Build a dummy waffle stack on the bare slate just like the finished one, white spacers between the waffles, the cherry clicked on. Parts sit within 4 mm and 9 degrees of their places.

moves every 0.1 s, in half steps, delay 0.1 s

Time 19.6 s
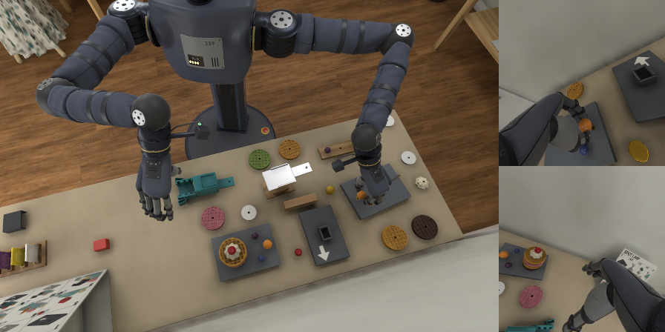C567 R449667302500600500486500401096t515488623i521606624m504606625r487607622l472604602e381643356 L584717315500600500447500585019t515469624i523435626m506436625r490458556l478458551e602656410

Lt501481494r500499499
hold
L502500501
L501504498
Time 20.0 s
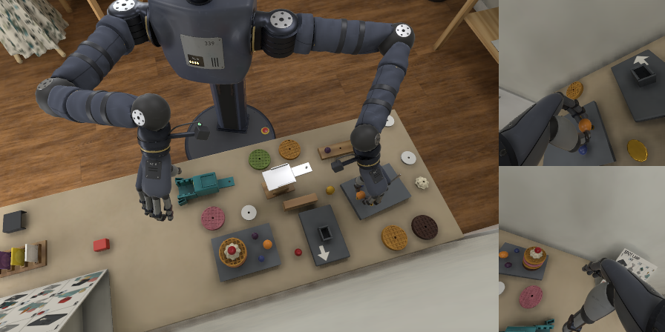C567 R449667302500600500486500401096t515488623i521606624m504606625r487607622l472604602e381643356 L584717315500600500447500585019t514469624i523435626m506436625r490457556l478458551e602656410

L499508497
L499510497
L498510499
L498508499
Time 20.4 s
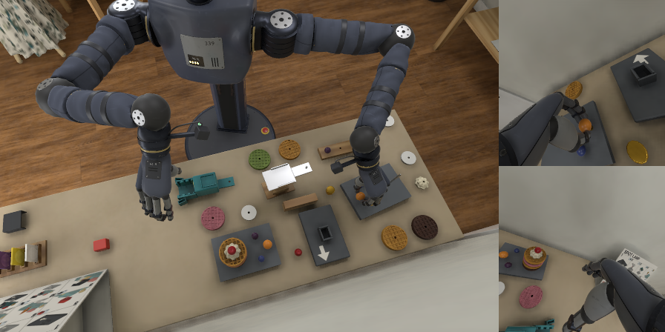C567 R449667302500600500486500401096t515488623i521606624m504606625r487607622l472604602e381643356 L584719314500600500447500585019t514469624i523435626m506436625r490457556l478458551e602656409

L500506500
L500504500
hold
hold
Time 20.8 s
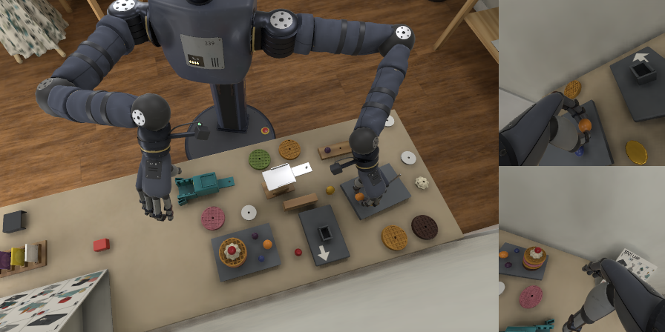C567 R449667302500600500486500401096t515488623i521606624m504606625r487607622l472604602e381643356 L583720314500600500447500585019t514469624i523435626m506436625r490457556l478458551e602656409

hold
L500504500
L500510500t501486496i499508498m500507498
L499508502t500495499i500503499m500502499
Lt500501500i500499500m500499500
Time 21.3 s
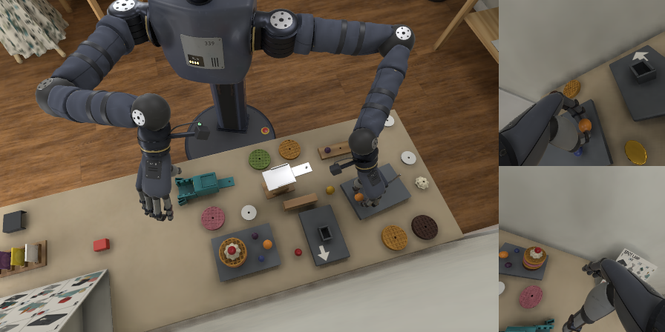C567 R449667302500600500486500401096t515488623i521606624m504606625r487607622l472604602e381643356 L583721314500600500447500585019t514470624i524435626m506435625r490457556l478458551e602656408

Lt500502500i500498500m500498500
L500500500t500503500i499497500m500497500
Lt500504500i500496500m500496500
Lt501506500i500495500m500495500r500502504l500501504
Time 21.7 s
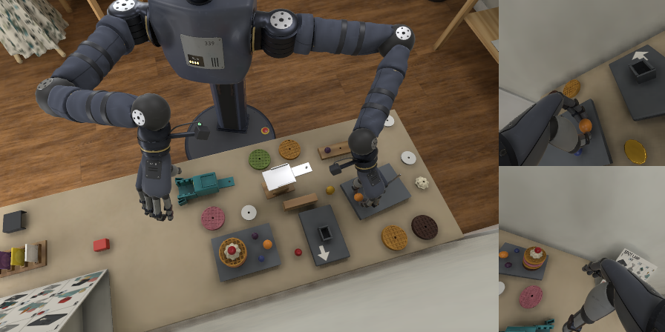C567 R449667302500600500486500401096t515488623i521606624m504606625r487607622l472604602e381643356 L583721314500600500447500585025t514473624i523433626m506433625r490457556l478458551e602656408

Lt501504500m500497500l500501503
Lr500502507l501502506
Ll500501503
Lr500500504l500500503
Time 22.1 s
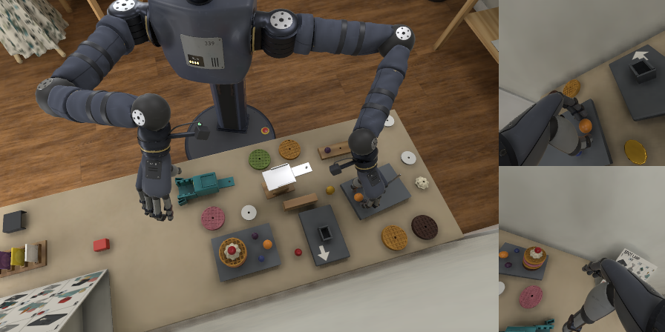C567 R449667302500600500486500401096t515488623i521606624m504606625r487607622l472604602e381643356 L583722314500600500447500585034t514477624i524428626m506429626r490459561l479460556e602656408

Li500501500r500500502l500500502
Lr500500502
Lr500500502l501501502
hold
L499496502
L500476504
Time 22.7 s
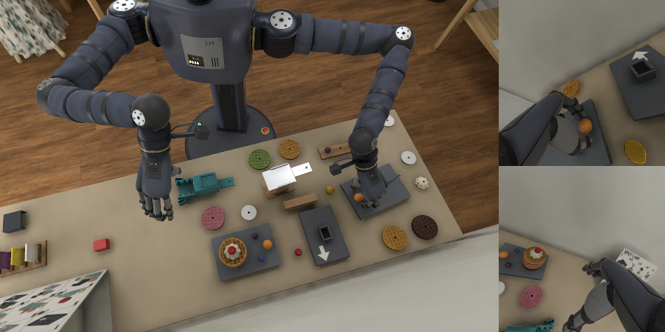C567 R449667302500600500486500401096t515488623i521606624m504606625r487607622l472604602e381643356 L583721314500600500447500585033t514477624i524429626m506429626r490459566l479461559e602656408

L498454512500504500500t501501500i500499500m500499500
L487458534500518500500
L475474555500532500500
L470484568500538500500t500501500e500504579
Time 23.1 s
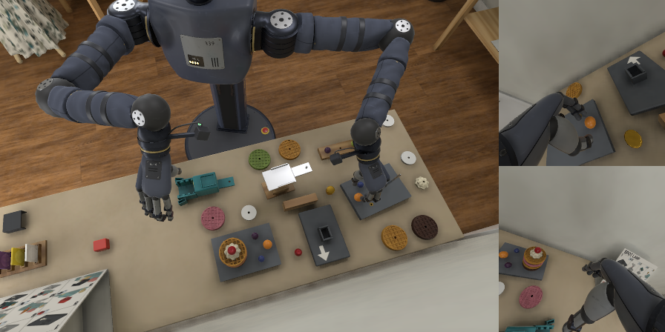C567 R449667302500600500486500401096t515488623i521606624m504606625r487607622l472604602e381643356 L581714319500600500454500589035t515478624i524428626m506428626r490459566l479461559e602656413

L469484570500540500500i500499500m500499500e497504582
L469486570500540500500e493502581
L468486567500540500500t500501500e487498579
L467486569501540503500e484498575
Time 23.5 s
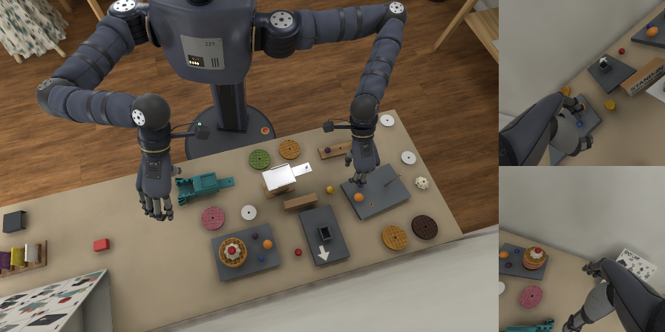C567 R449666302500600500486500401096t515488623i521606624m504606625r487607622l472604602e381643356 L575711334501600500482500598036t515479624i524427626m506427626r490459566l479461559e601656431

L468486567501540503500t500501500i500499500e483496573
L470490568502540501500e480496569
L470492568500540500500t500501500m500499500
L472496562500538500500
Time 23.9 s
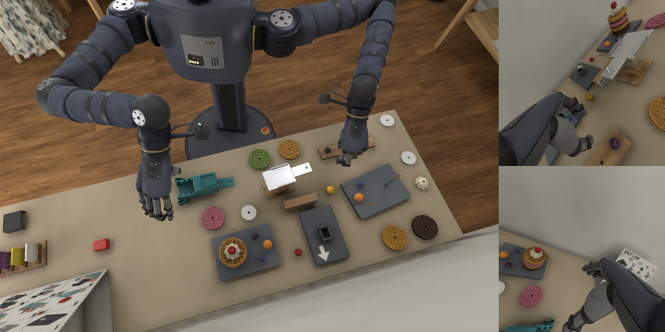C567 R449667302500600500486500401096t515488623i521606624m504606625r487607622l472604602e381643356 L568708348501600500512500599038t515479624i524427626m506427626r490459566l479461559e597655446

L474504552502534501500
L483522532502520501500
L491536512
L497528501
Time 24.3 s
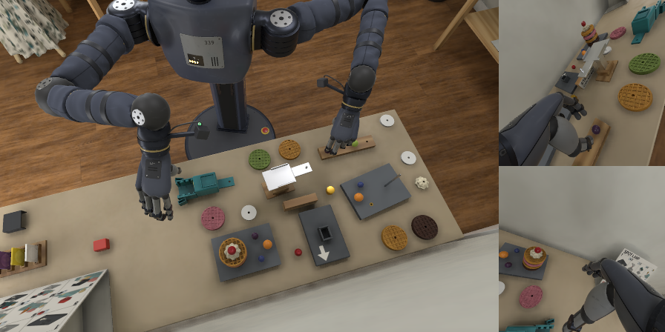C567 R449666302500600500486500401096t515488623i521606624m504606625r487607622l472604602e381643356 L563711358501600500531500595039t515480624i524426626m506426626r490459566l479461559e593654456

hold
hold
hold
hold
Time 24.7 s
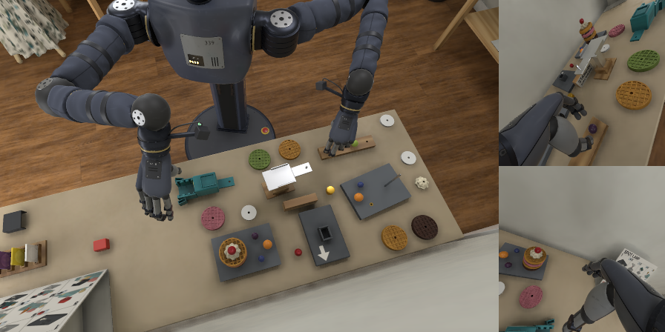C567 R449667302500600500486500401096t515488623i521606624m504606625r487607622l472604602e381643356 L563713357500600500530500595039t515480624i524426626m506426626r490459566l479461559e593653456

L500514500e501508498
L500528500
L498534499
L498532499
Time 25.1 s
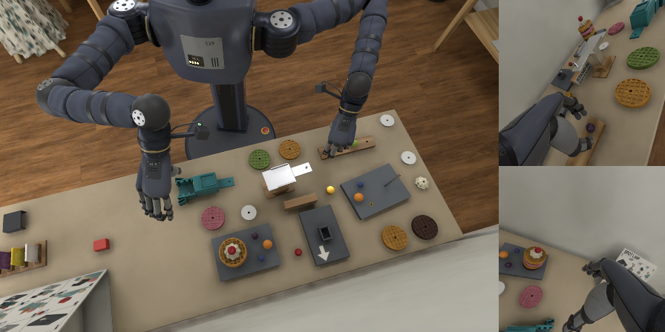C567 R449667302500600500486500401096t515488623i521606624m504606625r487607622l472604602e381643356 L563717357500600500530500595039t515480624i524426626m506426626r490459566l479461559e593654455

L499528502
L499520502
L500510500
hold
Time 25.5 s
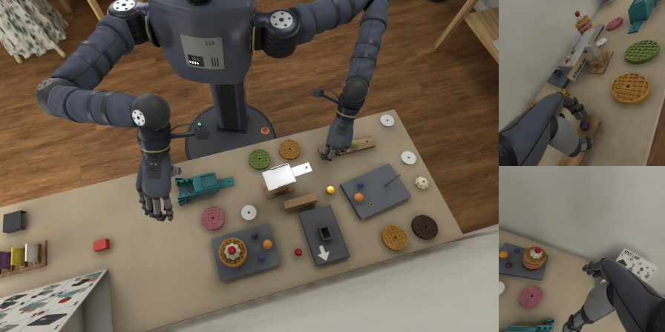C567 R449667302500600500486500401096t515488623i521606624m504606625r487607622l472604602e381643356 L563723357500600500530500595039t515480624i524426626m506426626r490459566l479461559e594654454

hold
Lt500496500i500505500m500505500
L499500502t500488500i500513500m500513500
Lt500488500i500513500m500513500
Lt500489500i500507500m500508500
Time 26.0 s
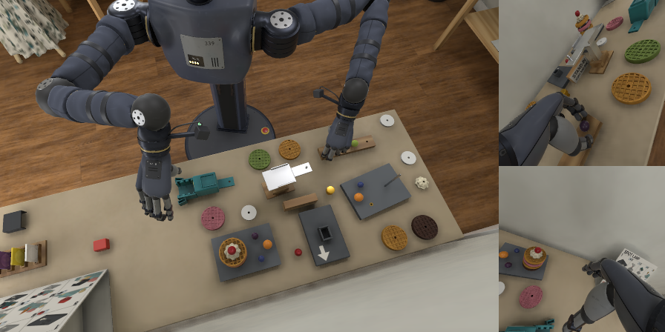C567 R449667302500600500486500401096t515488623i521606624m504606625r487607622l472604602e381643356 L563723357500600500530500595030t515476624i524431626m506431626r490459566l479461559e594654454

Lt500496500i500505499m500505499
Lt500498499
Lt501491497i499507498m500507497r500500498l500499498
Lt502482493i498509497m500510495r500500497l500500497
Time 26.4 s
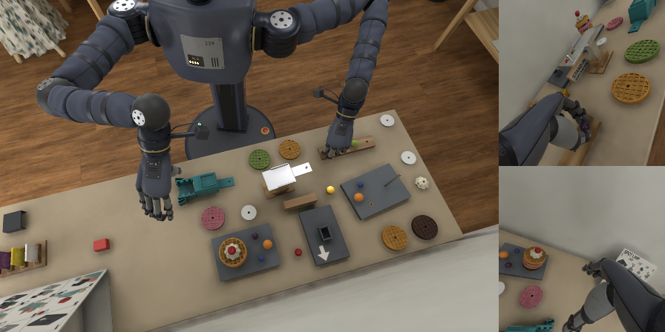C567 R449667302500600500486500401096t515488623i521606624m504606625r487607622l472604602e381643356 L563723357500600500530500595016t515470625i524440626m506438626r490459566l479461559e594654454

Lt502481493
Lt501488496i499505498m499507497r500500497l501500498
Lm499507497r500500497l501499498
Ll501499498
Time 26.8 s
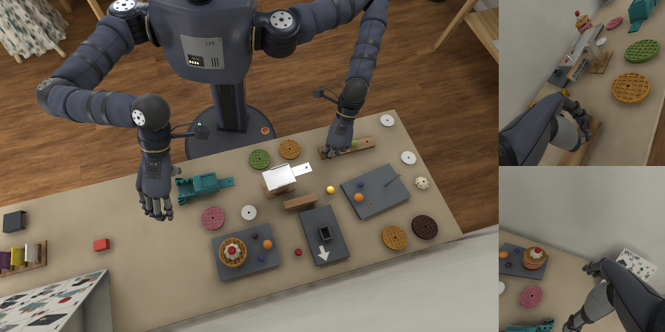C567 R449667302500600500486500401096t515488623i521606624m504606625r487607622l472604602e381643356 L563723357500600500530500595013t515468624i523441625m507439625r490460563l479461556e594654454

Lr500500497l500500498
L500498500l500500498
L502486501
L505472498r499499498l500499498e496502505
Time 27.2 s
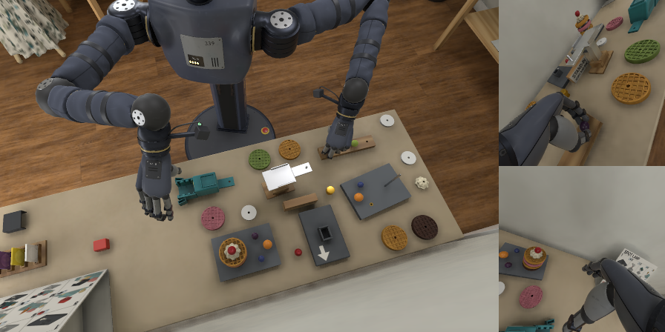C567 R449667302500600500486500401096t515488623i521606624m504606625r487607622l472604602e381643356 L563722357500600500530500595013t515468624i524441625m506439625r491460559l479460553e594654454

L513464482499498502500e503506493
L524466460499494502500e515506472
L537468437500488500500t500489497r500499498l500499499e522504448
L548470420501484498500e527506433
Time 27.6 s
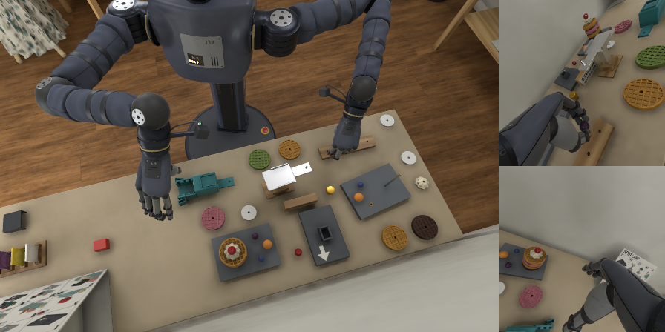C567 R449666302500600499486499401096t515488623i521606624m504606625r487607622l472604602e381642356 L567715352500600500527500596013t515468624i524441625m506439625r490459557l479459552e595655452

L554472414500482500500e524504426
L555476412500482500500t500487496r500499499e520504424
L557484411500482500500t500488497e517502421
L558494409498480499500t500486495m500508496e513500420
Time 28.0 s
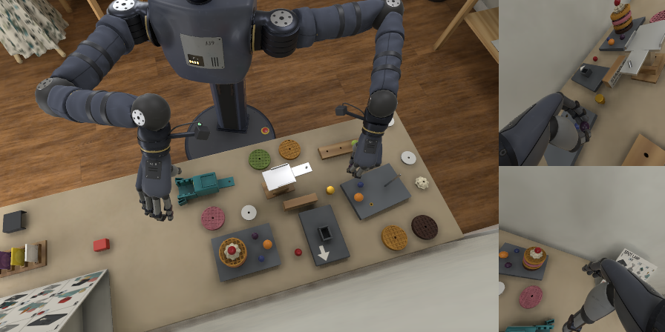C567 R449666302500600500486500401096t515488623i521606624m504606625r487607622l472604602e381642356 L579710333499600500515500599013t515468624i524441625m506439625r490458556l478458551e600656437

L560504405499480497500t501485495i499506498m500509496e509500416
L554510407499480497500t501483494i499507498m500510496
L543522426498484499500
L531532452498488499500
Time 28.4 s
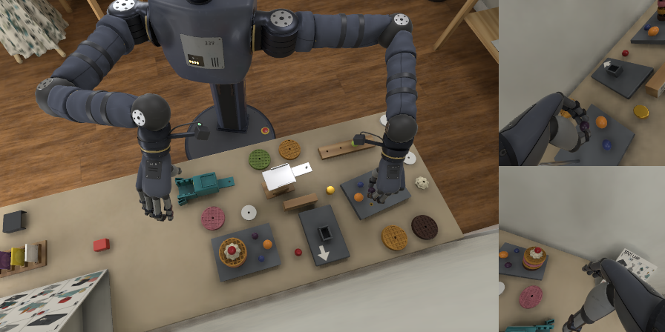C567 R449667302500600500486500401096t515488623i521606624m504606625r487607622l472604602e381643356 L590711314499600500501500600013t515468624i524441625m506439625r490457556l478458551e602656419

L517534479m499511495
L507528494499498497500
L500518500t500487496i498506498m500509496
Lt500490497i499504498m500508496
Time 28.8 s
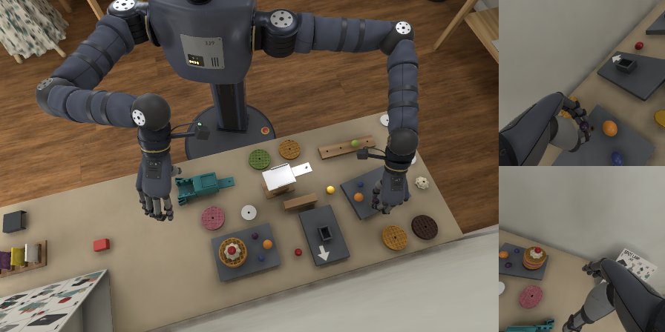C567 R449667302500600500486500401096t515488623i521606624m504606625r487607622l472604602e381643356 L594717309500600500497500600012t515467624i524442625m506439625r490457556l478458551e602656412

hold
hold
L499504502t500489497i499504499m500507497
L499510502
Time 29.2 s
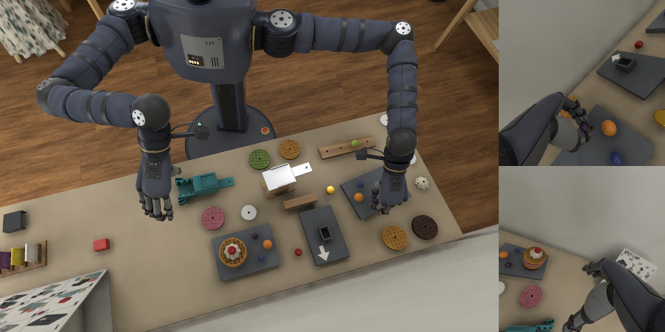C567 R449667302500600500486500401096t515488623i521606624m504606625r487607622l472604602e381643356 L594718309500600500497500600013t515468624i524442625m506439625r490457556l478458551e602656412

L499512502
L499510502
L500510500
L500508500
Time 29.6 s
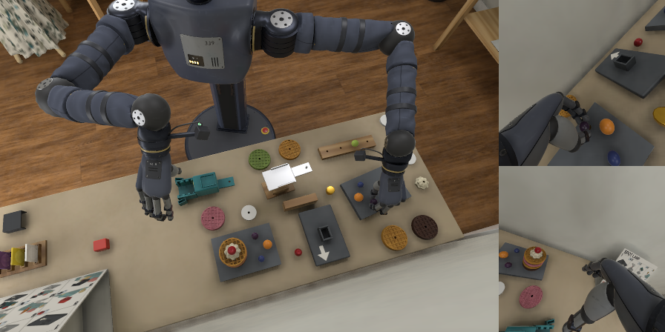C567 R449667302500600500486500401096t515488623i521606624m504606625r487607622l472604602e381643356 L593720309500600500497500600013t515468624i524442625m506439625r490457556l478458551e602656412

L500506500
hold
hold
hold
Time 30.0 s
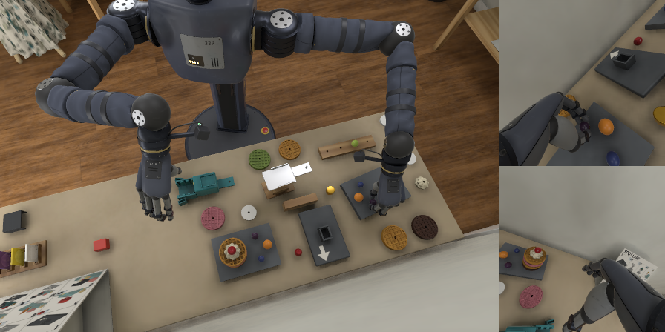C567 R449667302500600500486500401096t515488623i521606624m504606625r487607622l472604602e381643356 L593721309500600500497500600013t515468624i524442625m506439625r490457556l478458551e602656411

L500506500
L500512500t500491497i499503499m500506498
Lt500497499i500501499m500502499
Lt500501500i500499500m500499500
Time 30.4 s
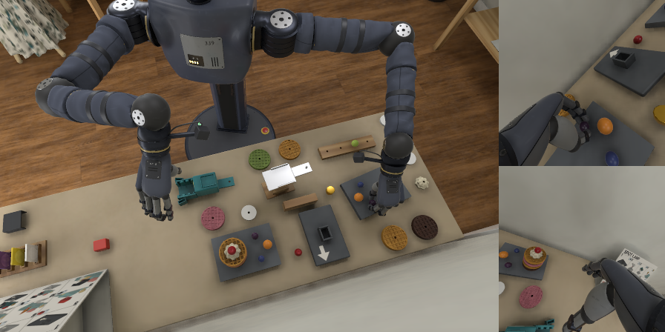C567 R449667302500600500486500401096t515488623i521606624m504606625r487607622l472604602e381643356 L593723309500600500497500600013t515468624i524441625m506439625r490457556l478458551e602656411

L499500502t500502500i500498500m500498500
Lt500503500i500497500m500497500
Lt500504500i500496500m500496500
Lt500504500i500492500m500495499r500500503l500500503
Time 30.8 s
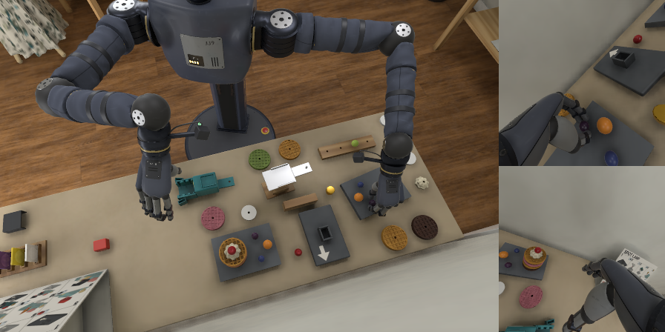C567 R449667302500600500486500401096t515488623i521606624m504606625r487607622l472604602e381643356 L593723309500600500497500600019t515471624i524439625m506436625r490457556l478458551e602656411

Lm500496500r500501504l500501503
Li500496500m500498500r500502507l501502506
Lr500501504l500502505
Lr500500504l500500503
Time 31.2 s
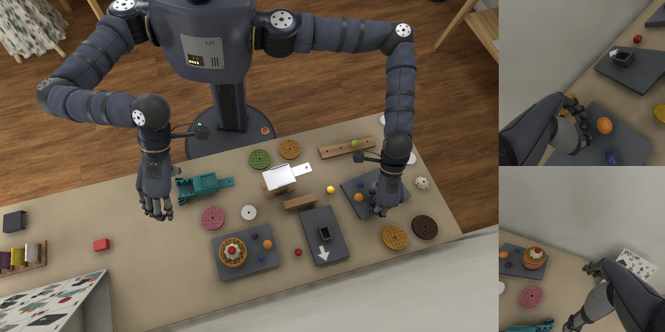C567 R449667302500600500486500401096t515488623i521606624m504606625r487607622l472604602e381643356 L593723309500600500497500600028t515474624i524432625m506431625r490459561l479460556e602656411

Lr500500502l500500502
Lt500500501r500500502
Lr500500502
L500500500r500500502l500500501
L500496500r500501501
L502478501r500501501
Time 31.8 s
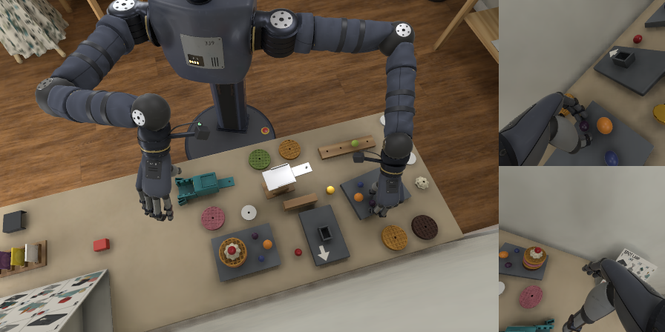C567 R449667302500600500486500401096t515488623i521606624m504606625r487607622l472604602e381643356 L593723309500600500497500600028t515474625i524432625m506431625r490459566l478461559e602656411

L507458498499498502500t500504500i500496501m500496500
L526462488498486506500t500506500i500494501m500494500
L547476477496474509500t500504500i500497500m500497500
R500500500 L560488471496468511500t500510500i500491500m500491500
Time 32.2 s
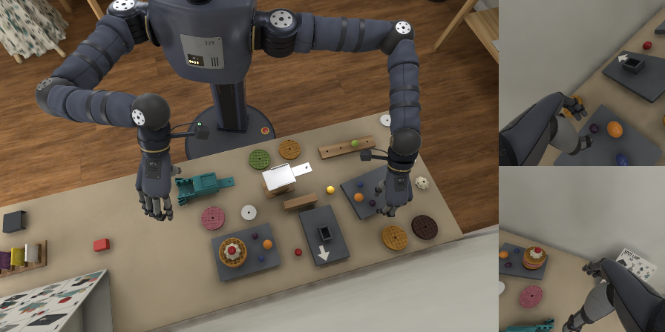C567 R449666302500600500486500401096t515488623i521606624m504606625r487607622l472604602e381643356 L597716308497600499490501599036t515478625i524427626m506427625r490460566l478460559e602655412

L566492472496468511500t500503500i500498500m500498500
L568492472495468513500t500510500i500490500m500491500
L569490471495466513500t501502500i500498500m500499500
L569492471496466511500t501510500i500490500m500490500
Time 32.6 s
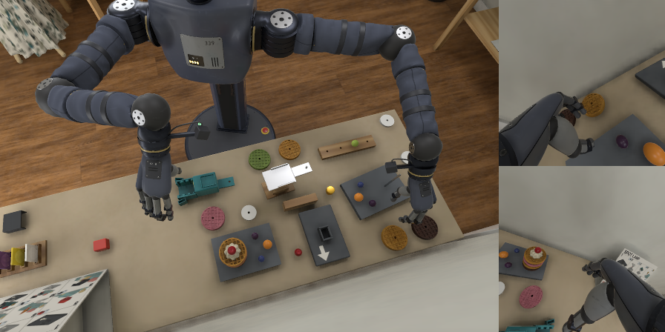C567 R449667302500600500486500401096t515488623i521606624m504606625r487607622l472604602e381643356 L611714301488599494466502594051t514486625i524420626m506420625r490460566l478460559e602656407

L567494470496468511500t500502500i500498500m500498500
L567496470494468511500t500510500i500490500m500490500
L566496472494466511500t500504500i500497500m500496500
L558504477495470509500t500511500i500489500m500489500
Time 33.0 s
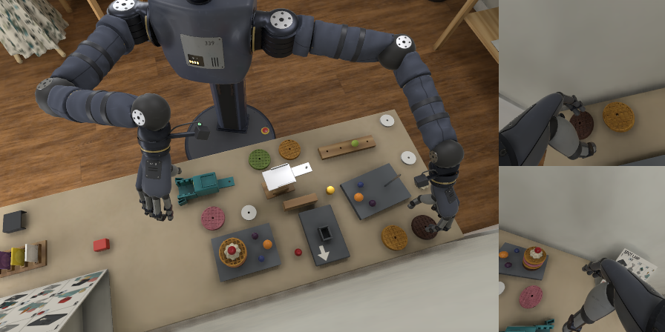C567 R449667302500600500486500401096t515488623i521606624m504606625r487607622l472604602e381643356 L626713295482597487444501583066t515493625i524413626m506413626r490460566l478460559e600656400

L546514481497476507500t500516499i499487500m500484500
L526526488499486504500i499489500
L508530495i500493499
L501522498i500497499
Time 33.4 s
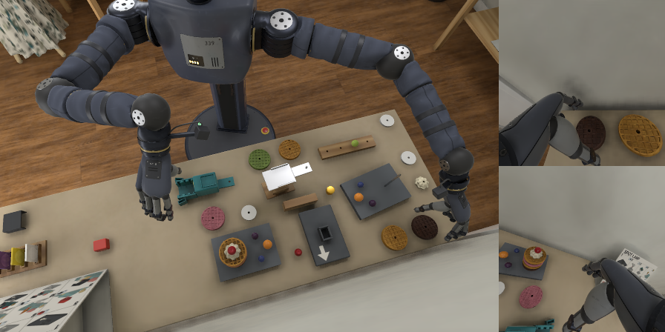C567 R449667302500600500486500401096t515488623i521606624m504606625r487607622l472604602e381643356 L634716291479596482433499574096t515509624i523399626m506397626r490460566l478460559e598657392

hold
hold
hold
hold
L502512501
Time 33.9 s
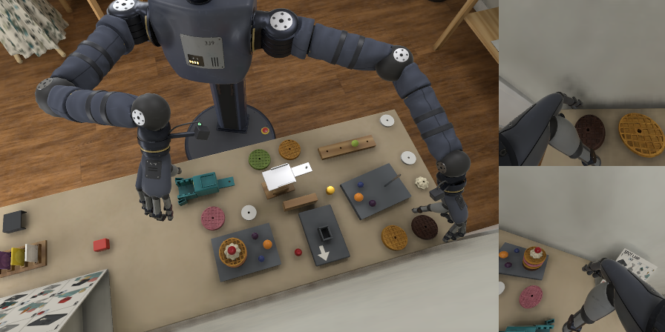C567 R449667302500600500486500401096t515488623i521606624m504606625r487607622l472604602e381643356 L633718291480596482433500574096t515511623i523398626m506396626r490460566l478460559e598658391

L504526501
L504534501499500502500
L501532503
L499526502
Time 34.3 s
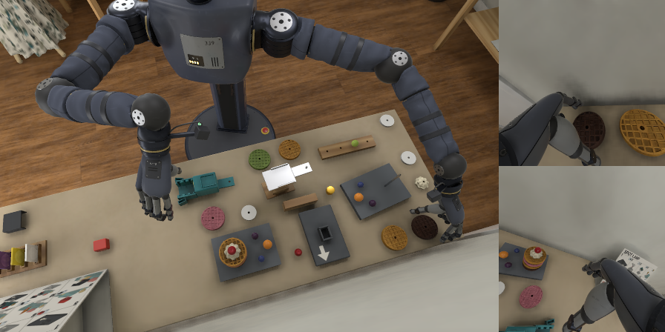C567 R449667302500600500486500401096t515488623i521606624m504606625r487607622l472604602e381643356 L634724291479596482433499574096t515511623i523398626m506396626r490460566l478460559e597659390

L500518500
L500510500
hold
hold
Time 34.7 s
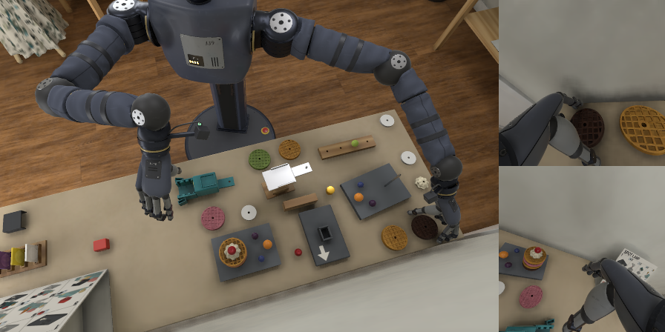C567 R449666302500600500486500401096t515488623i521606624m504606625r487607622l472604602e381643356 L634727291479596481433500574096t515511623i523398626m506396625r490460566l478460559e597660389

Lt500493501i500502500m500504500
Lt500485501i500509500m500512500
L500500500
Lt500489500m500512500
Lt500496500i501506499m500505500
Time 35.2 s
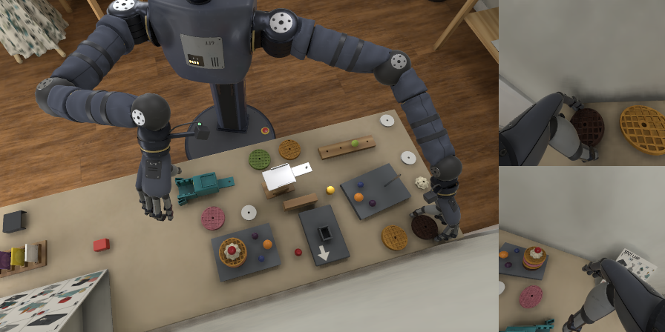C567 R449667302500600500486500401096t515488623i521606624m504606625r487607622l472604602e381643356 L634727291479596481433500574077t515498625i523407627m507404625r490460566l478460559e597660389

Lt500499500i500498500m500505500
Lt500496500i500499500m499502500
Lt501489500i499501500m499504500r500499498l501500499
Lt501483500i500506501m499506500r500500497l501500497
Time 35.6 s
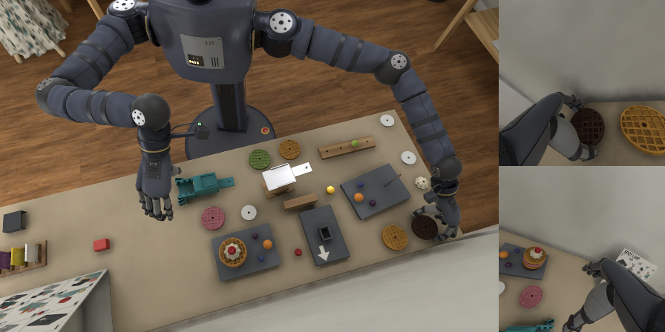C567 R449667302500600500486500401096t515488623i521606624m504606625r487607622l472604602e381643356 L634727291479596481433500574074t515496624i524407626m507408625r490460566l478460559e597660389

Li500506501m500507500
Lt500485499i500507500m500509499r500500497
Lt500486499m500509500r500500497l500500498
Ll500500498
Lr500500497l500500498
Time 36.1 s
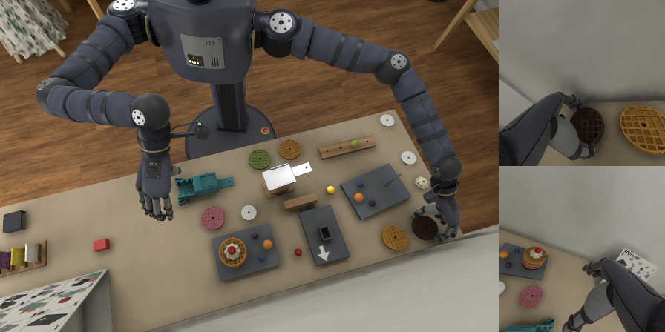C567 R449667302500600500486500401096t515488623i521606624m504606625r487607622l472604602e381643356 L634727291479596481433500574070t515493625i524408625m506408625r490460562l479460556e597660389

Ll500499498
L499496502
L495478507r500499497l500499498
L490454515
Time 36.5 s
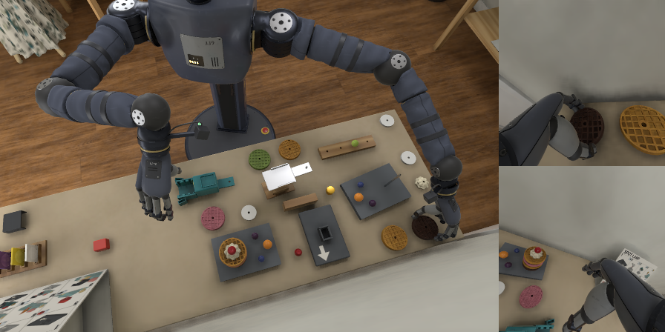C567 R449667302500600500486500401096t515488623i521606624m504606625r487607622l472604602e381643356 L634727291479596482433499574070t515493625i524408625m506408625r490460559l479460553e597660390

L475432533
L462418554r499499499l500499499
L457414563500498500500e518488593
Re503504499 L454416564e512498586
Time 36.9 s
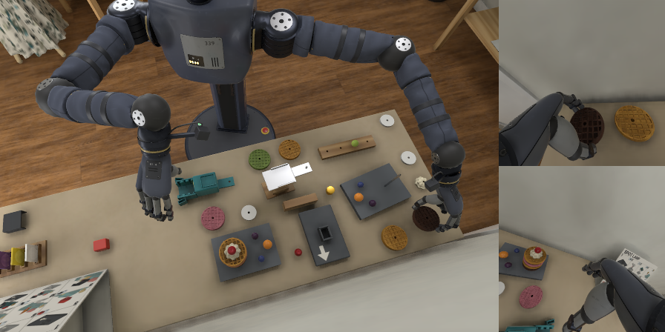C567 R449667302500600500486500401096t515488623i521606624m504606625r487607622l472604602e381643356 L629714298479596481433500574070t515493625i524408625m506408625r490459557l478459552e601656402

L450420564r500498499l500500499e506504579
L447422566e502504574
L443428570502500501500
L443440572502498501500
